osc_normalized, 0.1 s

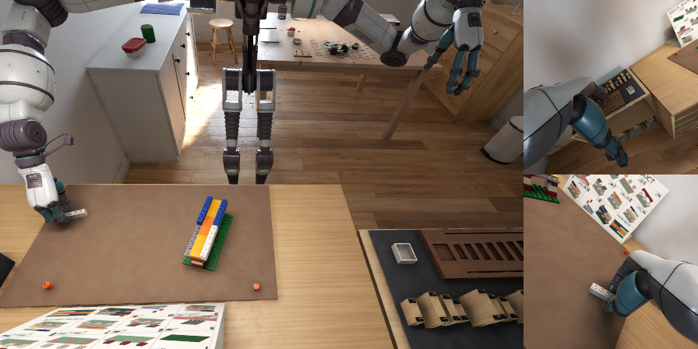R 664 -596 38, -1 0 -100, 97 26 0, 8, tips 21 38 154, 23 78 155, 8 54 93. L 455 544 412, 0 0 -100, -100 0 0, 119, tips 21 13 152, 30 -130 154, 6 -130 154. Base. Camera 1140 -51 748, -66 9 -74, 6 100 6

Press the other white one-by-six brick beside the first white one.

[0.000, -0.002, -0.001, 0.000, 0.000, 0.000, 0.87, 0.000, 0.000, 0.000, 0.000, 0.000, 0.000, 0.000, 0.000, 0.000, 0.000, 0.000, 0.000, 0.000, 0.000, 0.000, -1.00, 0.000, 0.000, 0.000, 0.000, 0.000, 0.000, 0.000, 0.000, 0.000, 0.000, 0.000, 0.000]
